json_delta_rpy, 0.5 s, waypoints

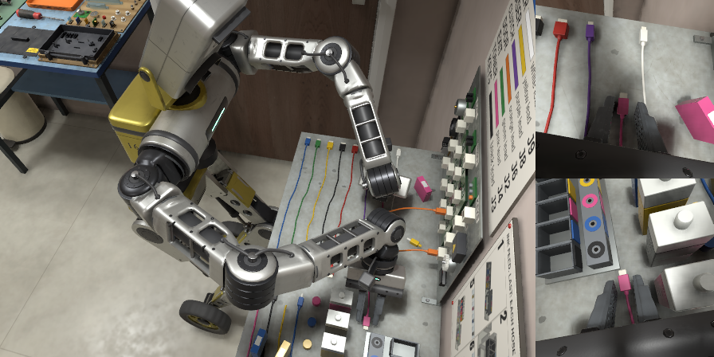R 524 -262 16, 4 -57 -82, -100 -7 0, 22. L 501 85 16, 4 57 -82, 100 -6 0, 27. Base. Camera 491 -594 939, -25 54 -81, 94 32 -8

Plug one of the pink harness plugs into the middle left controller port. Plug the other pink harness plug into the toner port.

{"right": {"position": {"x": 0.1, "y": 0.0, "z": -0.2}, "rotation": {"roll": 0.1, "pitch": 0.0, "yaw": 0.1}, "grip": 0.00}, "left": {"position": {"x": 0.0, "y": 0.0, "z": 0.1}, "rotation": {"roll": 0.0, "pitch": 0.0, "yaw": 0.2}, "grip": 0.00}}
